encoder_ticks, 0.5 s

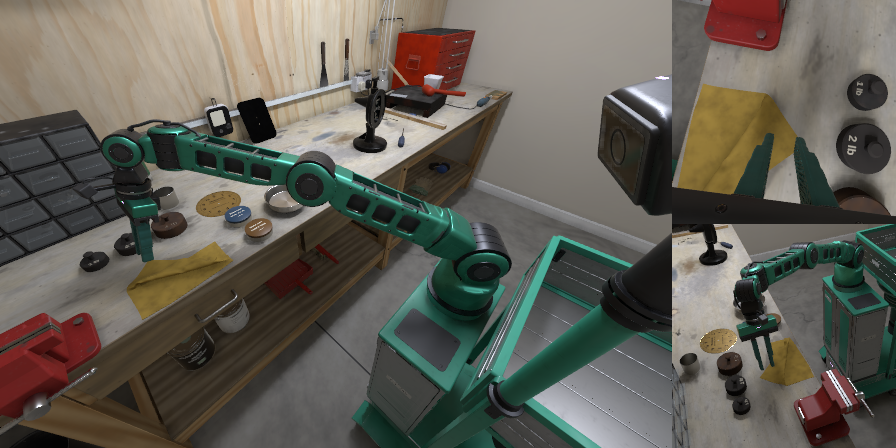R joints -34 61 13 25 -24 82 -29, 888 532 55, -2 31 -95, 100 4 -1, 28. Camera 217 508 556, 52 -54 -67, -72 -69 0
1666,2746,2194,2337,1773,2983,1715,28

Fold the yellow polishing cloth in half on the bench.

1660,2769,2185,2356,1829,2942,1656,28
